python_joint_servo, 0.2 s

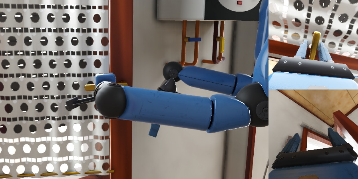R joints -4 -5 107 -1 -85 4, 465 -192 943, 28 0 -96, -1 100 -1, 94. L joints 8 15 83 85 -78 -169, 599 65 1144, 34 -94 -5, 6 -4 100, 39. Torso joints 830. Camera 375 947 1324, 14 -97 -20, -99 -15 1
right.servo_j([-0.075, -0.089, 1.862, -0.023, -1.488, 0.062])
right.gripper.move(0.094)
left.servo_j([0.132, 0.254, 1.446, 1.487, -1.363, -2.952])
left.gripper.move(0.039)
torso.move(0.830)

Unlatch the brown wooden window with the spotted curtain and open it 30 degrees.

left.servo_j([0.137, 0.254, 1.449, 1.487, -1.368, -2.950])
left.gripper.move(0.075)
